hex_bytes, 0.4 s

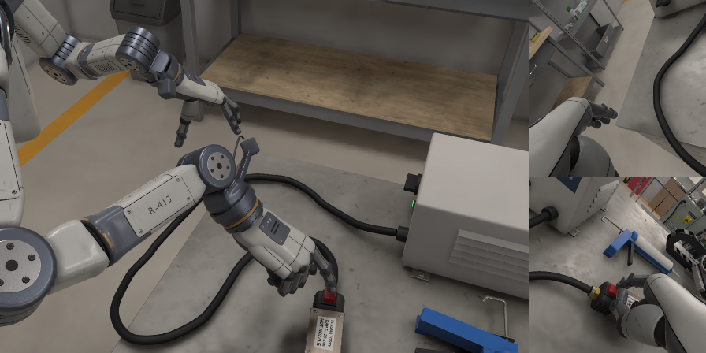R 34 618 493, 3 100 -2, 93 -4 -36, 0, tips 32 78 94, 29 110 121, 5 40 64, -10 38 59, -22 38 54. L -111 603 846, 0 100 0, -91 0 -41, 96, tips 15 12 123, 21 -106 124, 4 -106 125, -13 -107 122, -28 -104 102. Camera 693, 0 64 77, 100 0 0

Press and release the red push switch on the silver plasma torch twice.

8027FA8D4800800800FFF800800800800800800800800800800800800800800800800800800800800800000800800800800800800800800800800800800800800800
